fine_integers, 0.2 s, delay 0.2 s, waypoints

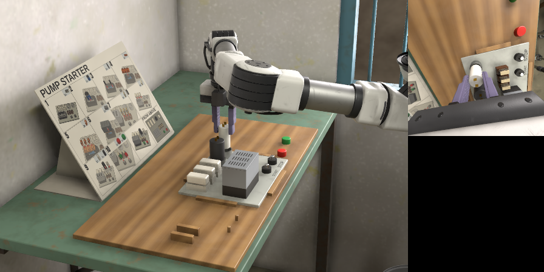R 748 -67 100, 0 0 -100, -99 -15 0, 29. Camera -35 1311 791, 48 -78 -41, -86 -51 -3
74799,-6679,9968,-23866,20418,18,2863

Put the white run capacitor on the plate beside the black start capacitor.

74775,-6772,8907,-23868,20420,19,1983
